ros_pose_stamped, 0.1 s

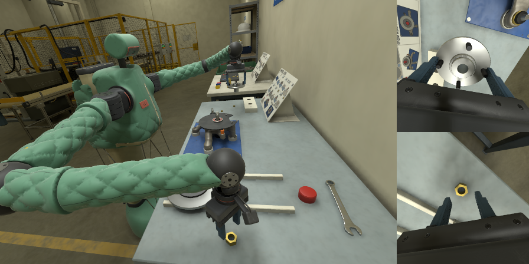R 689 -653 67, 0 0 -100, -61 -80 0, 50. L 686 270 247, 0 0 -100, -100 -5 0, 99. Base. Camera 729 -973 535, -24 86 -45, 97 21 -12
right_pose: {position: {x: 0.6890, y: -0.6527, z: 0.0666}, orientation: {x: -0.947, y: 0.320, z: 0.000, w: 0.002}}
right_gripper: {position: 0.0497}
left_pose: {position: {x: 0.6862, y: 0.2698, z: 0.2474}, orientation: {x: -0.724, y: 0.690, z: -0.001, w: 0.001}}
left_gripper: {position: 0.0992}
base: {forward: 0.0000, left: 0.0000, turn_left: 0.000}

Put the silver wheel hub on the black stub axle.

right_pose: {position: {x: 0.6889, y: -0.6528, z: 0.0666}, orientation: {x: -0.947, y: 0.320, z: 0.000, w: 0.002}}
left_pose: {position: {x: 0.6759, y: 0.2353, z: 0.2507}, orientation: {x: -0.723, y: 0.690, z: -0.001, w: 0.001}}
left_gripper: {position: 0.0892}
base: {forward: 0.0001, left: 0.0000, turn_left: 0.000}
